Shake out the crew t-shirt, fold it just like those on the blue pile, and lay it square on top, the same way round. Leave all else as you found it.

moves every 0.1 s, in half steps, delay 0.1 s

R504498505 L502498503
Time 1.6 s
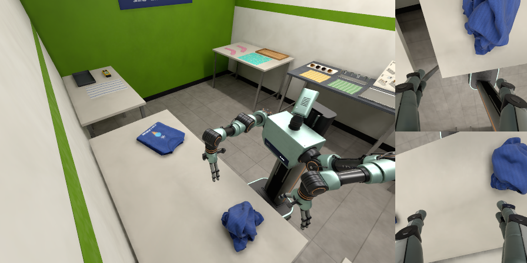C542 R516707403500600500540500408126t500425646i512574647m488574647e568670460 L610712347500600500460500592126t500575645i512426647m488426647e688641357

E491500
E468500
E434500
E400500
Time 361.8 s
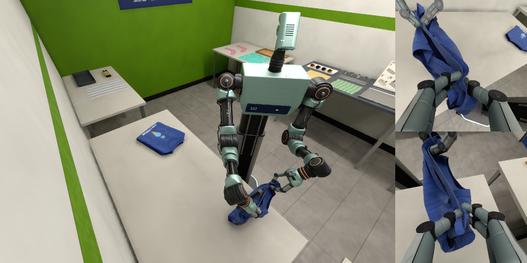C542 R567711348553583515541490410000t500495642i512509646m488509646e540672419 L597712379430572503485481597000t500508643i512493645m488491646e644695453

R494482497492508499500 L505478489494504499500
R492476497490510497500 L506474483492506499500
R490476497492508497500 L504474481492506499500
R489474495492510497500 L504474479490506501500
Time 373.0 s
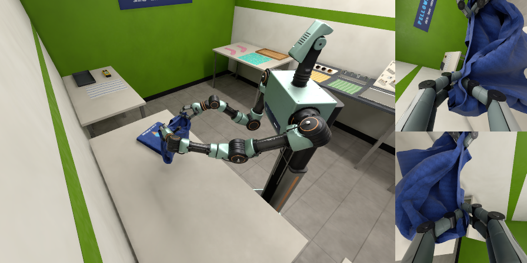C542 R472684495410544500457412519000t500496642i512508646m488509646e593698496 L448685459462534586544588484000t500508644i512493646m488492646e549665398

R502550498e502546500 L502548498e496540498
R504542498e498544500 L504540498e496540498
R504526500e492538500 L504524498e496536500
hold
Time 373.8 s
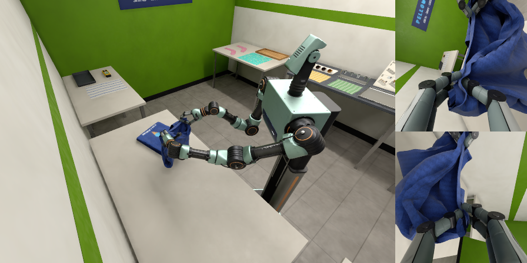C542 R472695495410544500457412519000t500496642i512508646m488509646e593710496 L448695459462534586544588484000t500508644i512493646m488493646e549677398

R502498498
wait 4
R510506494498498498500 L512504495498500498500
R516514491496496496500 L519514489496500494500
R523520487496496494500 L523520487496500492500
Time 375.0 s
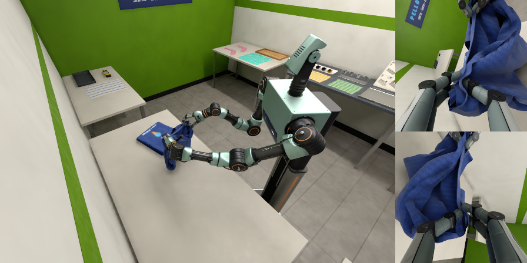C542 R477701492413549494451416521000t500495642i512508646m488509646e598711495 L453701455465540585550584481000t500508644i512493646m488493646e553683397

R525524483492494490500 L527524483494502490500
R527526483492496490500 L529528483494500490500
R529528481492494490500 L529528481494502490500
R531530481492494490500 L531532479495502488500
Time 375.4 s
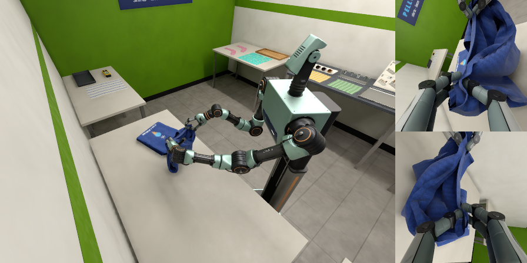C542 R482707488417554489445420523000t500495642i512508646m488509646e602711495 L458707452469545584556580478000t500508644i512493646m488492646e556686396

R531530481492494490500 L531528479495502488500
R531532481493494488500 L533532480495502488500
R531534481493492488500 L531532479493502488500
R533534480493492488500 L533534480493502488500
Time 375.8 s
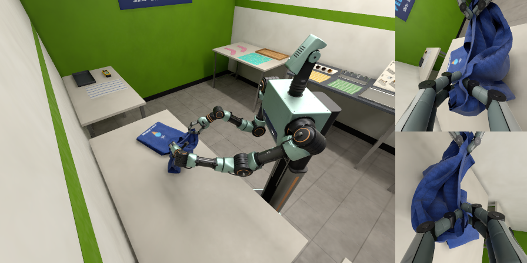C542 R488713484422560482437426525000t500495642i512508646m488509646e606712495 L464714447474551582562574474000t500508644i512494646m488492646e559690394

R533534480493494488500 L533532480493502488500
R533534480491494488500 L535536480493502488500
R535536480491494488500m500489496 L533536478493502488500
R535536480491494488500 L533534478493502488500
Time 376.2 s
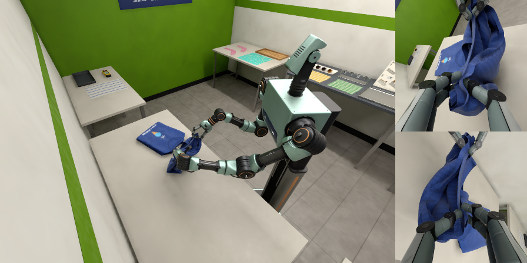C542 R493720480428565476431432526000t500495642i512508646m488509646e610712495 L469720444479557580568567470000t500508644i512494646m488492646e561692393

R535536478491492488500 L535536478493502486500
R533538478491492488500 L535536478493502486500
R533538480491494488500 L535536478493502488500
R535538480491494486500t500508496i500492496 L535536478491502488500
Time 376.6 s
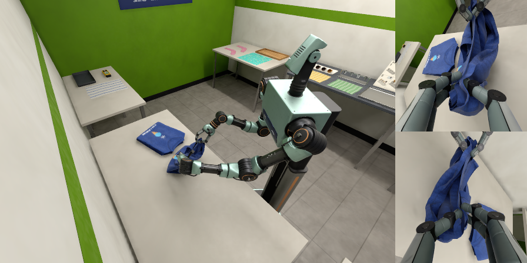C542 R500728476435569468424440527000t500495642i512508646m488508647e614711495 L476728439485562577573559466000t500508644i512494646m488492646e564695392

R535536478491494486500 L535536478491502488500
R535538478491494486500 L535538478491502486500
R535536478491494488500 L535536478493502488500
R533536480493494488500 L535536480493504488500
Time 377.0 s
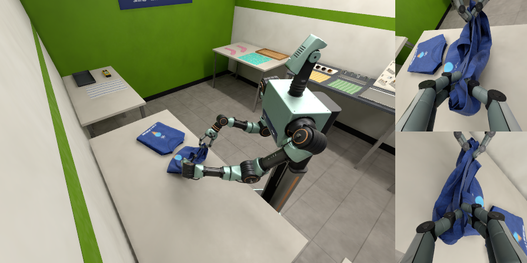C542 R508737471444573460417451527000t500495642i512508646m488508647e619711494 L484737434493569572578549461000t500508644i512494645m488492646e568698390

R533536480493494488500 L533536480493504488500
R533534480491494488500 L531534479491502488500
R533536480491496488500 L533534478491502488500
R531534481491496488500 L533534480490502490500
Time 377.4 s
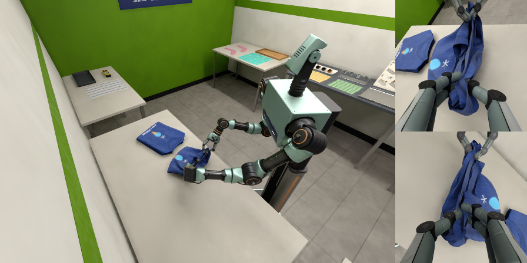C542 R514744467451574454413459526000t500495642i512508646m488508647e621711494 L490744430500572569581541458000t500508644i512494645m488492646e569699389

R531534479493496488500 L533534480493502488500
R531532481492496490500 L531532481492502490500
R531532481492496490500 L529530481492502490500
R529532483493496488500 L529530481492502490500
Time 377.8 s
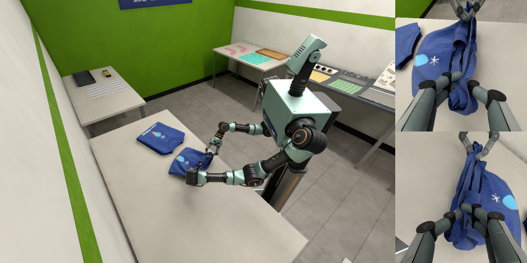C542 R521752462460575448409469526000t500495642i512508646m488508647e624710493 L497753425507576564583531454000t500508645i512494645m488492646e572700387

R529530483493496488500 L529530481490502490500
R527528483492496490500 L529530483490504490500
R527528483492496490500 L525526485492502492500
R525526483492496490500 L525526483494502492500
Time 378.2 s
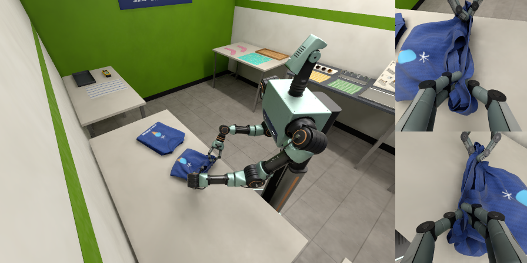C542 R525758459466575444406477525000t500495642i512508646m488508647e625710493 L502758422513579560584523451000t500508645i512494645m488492646e573701387

R523526485494496492500 L525524483494502492500
R523524487494498492500 L523524485492502492500
R521522487494498492500 L523522487492502492500
R521522489494498492500 L523520489494502492500
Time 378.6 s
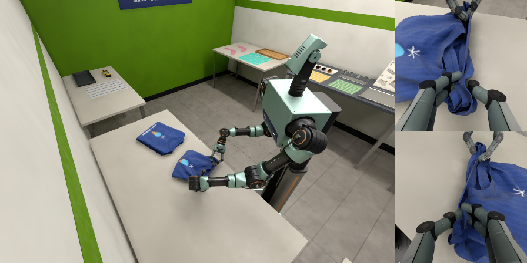C542 R530764456473575439404484524000t500495642i512508646m488508647e625710493 L506764419519581556585516449000t500508645i512494645m488492646e573701386

R519518489496498494500 L519518489494502494500
R512512493 L512512493
Lt500487494i500509496m500511496
Lt500484492i500512495m500513495
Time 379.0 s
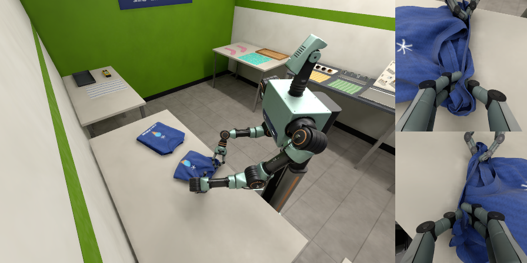C542 R533768453477574437403489523000t500495642i512508646m488508647e625710492 L509767416523582553585511448000t500508645i512494645m488492646e574701385

R502498500 Lt500481490i500514494m500515493
Lt500479487i500516492m500518491
Lt500476485i500518490m500520490
Rt500508497 Lt500475485i500519490m500521490
R504498498t500505499i500494498m500492497 L506500498t500482489i500514493m500515493
R504496498t500497502i500501500m500499499 L506498498t500496497i500502498m500504498
R506496496t500492503i500504501m500504500 L508496498t500505501i500494501m500496501
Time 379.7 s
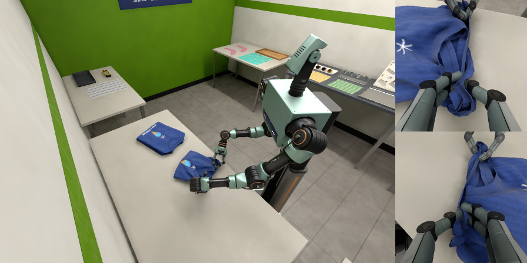C542 R534768453477574437403489523000t500495643i512508646m488509647e626710492 L510767416523582553585511448000t500507644i512494645m488493646e574702385

R506494496t500491502i500505500 L506496498t500507501i500492501m500494501
R506494496t500489502i500506501m500507500 L506496498t500509502i500490502m500492501
R506494498498500500500t500494500i500504500m500504500 L506494496t500508501i500493501m500493501
R508496496494500498500t500495500i500504500m500505500 L510492494m500492500
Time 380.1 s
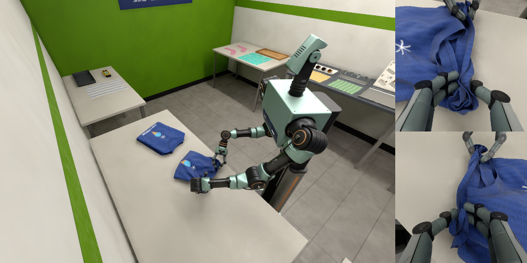C542 R535767453477574437403489523012t500485646i512514647m488514647e627709491 L511767416523582553585510448012t500515646i512486647m488486646e575702385

R512494495490498498500i500504500 L514492493i500497500m500492500
R514494493488498499500t500497500i500504500m500504500 L518494491t500502500i500497500m500492500
R516494493488500499500t500497500i500504500m500504500 L519494489t500503500i500496500m500493500
R516494493488500499500t500497500i500504500m500504500 L519494489m500495500
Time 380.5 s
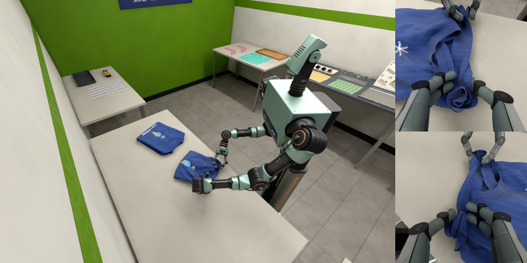C542 R537766451478570432403492523020t500481646i512518647m488518647e628709492 L513766414523582553585510448023t500519646i512482647m488478647e578704384

R514492495488498499500t500497500i500504500m500504500 L516492491t500504500i500496500m500498500
R508484500494500498500t500496500i500504500m500504500 L508484494i500496500m500501500
R502476506500502496500t500496500i500503500 L500476496t500504500i500495500m500501500
R498472510504504496500t500496500i500504500m500504500 L494472498t500504500m500499500
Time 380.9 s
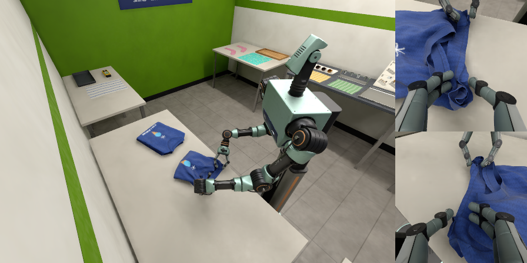C542 R539763451479567429403495524029t500476646i512523647m488523647e629709494 L515763412523582553585510448031t500524646i512477647m488475647e581705383

R498472510506502496500t500496500 L494472498t500504500i500497500m500498500
R497472512506502496500t500496500i500504500m500504500 L496472500t500504500i500497500m500497500
R495470512504502496500i500504500m500504500 L496470500i500497500m500497500
R495472512504502496500t500496500i500504500m500504500 L494470500t500504500i500496500m500496500
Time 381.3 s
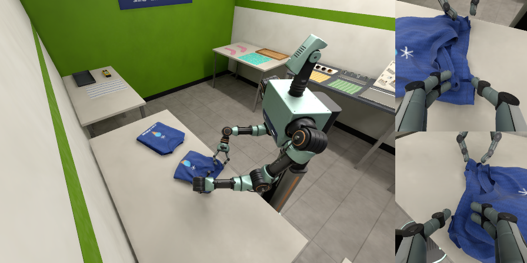C542 R538757453479570431403496525038t500472646i512527647m488527647e629709495 L514757412523582553585510448038t500529646i512473647m488473647e580705383

R498472510506502498500i500503500 L494474500
R500482506504502498500 L498484500
hold
hold
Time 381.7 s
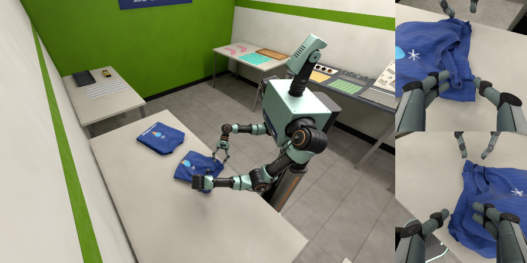C542 R537754455480572434404497527043t500469646i512530647m488529647e629709494 L513754412523582553585510448044t500531646i512470647m488470647e579704383

L502498500
hold
hold
L500498500
L498498500
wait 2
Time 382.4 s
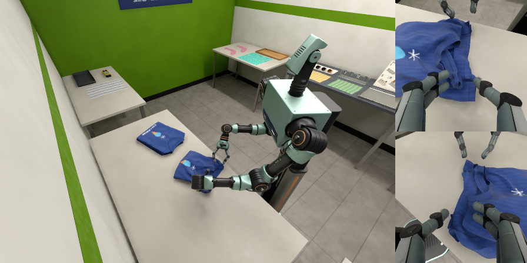C542 R537754455480572434404497527044t500469646i512530647m488530647e629709494 L513754412523582553585510448044t500531646i512470647m488470647e579704383

hold
R498504502500500504500 L500502502498500502500t500499500m500501500
R494510504500498508500 L498506504496500504500i500501500
R492514506499498512500 L498508506494498504500t500498500
R490512508499498512500m500501500 L498506504492498504500
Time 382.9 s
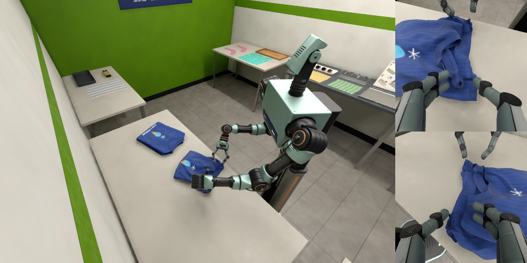C542 R536756455477571433404493526044t500469646i512530647m488530647e629709496 L512755412521583551585510448043t500531646i512471647m488471647e579704384

R492512508499498512500 L498506502492498506500i500501500m500502500
R492512506499498512500 L496506504492500506500t500499500m500501500
R492514506501498512500 L498508504492500504500i500502500m500502500
R490512506501498512500 L496508504492500504500t500499500i500501500m500501500
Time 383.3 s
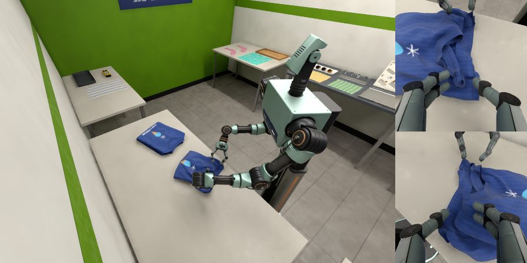C542 R534759456472569433404485524044t500469646i512530647m488530647e629709498 L511757413518587546585510448040t500529646i512472647m488472647e580705387

R490512506499498512500 L498508502492498506500t500495498i500503499m500503499
R492512506500498510500 L498508504494498506500t500499500i500501500m500501500
R496514504500498506500 L500510504
R500516500 L500512502
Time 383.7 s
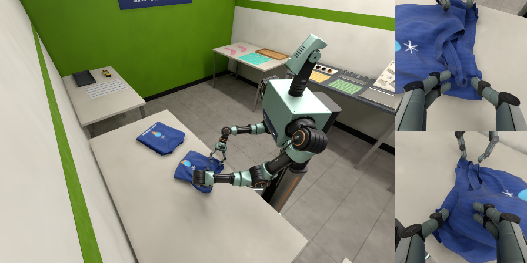C542 R531761457469567432405478523044t500469646i512530647m488530647e628709500 L510759413515589543585510448037t500527646i512473647m488473646e581705389

R502518498 L500514500
R502516498 L502514498
R502516500 L502514498
R502516500 L502514500
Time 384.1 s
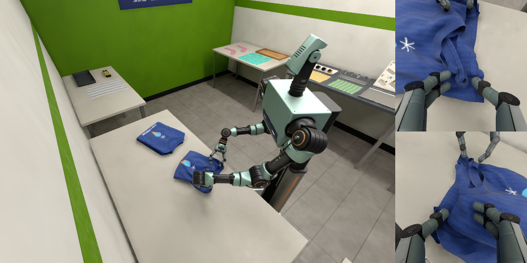C542 R531765457469567432405478523044t500469646i512530647m488530647e628710500 L510762413515589543585510448038t500528646i512473647m488473647e580705388

R502516500 L502514500
R502516500 L502512500
L502508500
hold
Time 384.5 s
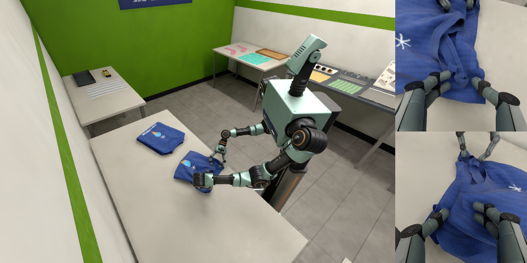C542 R531768457469567432405478523044t500469646i512530647m488531647e627710500 L510765413515589543585510448038t500528646i512473647m488473647e580705388

hold
R502500500
Rm500499499
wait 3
Rm500499500
